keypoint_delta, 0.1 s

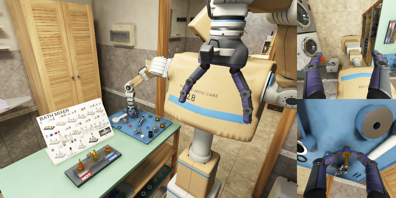R -135 728 1271, 2 98 20, -99 0 12, 17, tips 0 -17 145, 0 16 146. L 147 165 335, -1 100 -1, -77 0 63, 126, tips 0 75 146, 0 -74 147. Base. Camera 759, 0 40 91, 100 -1 0

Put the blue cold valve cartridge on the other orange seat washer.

R499495500486501501516501498t500514495i500480492 L500500500 B500500500
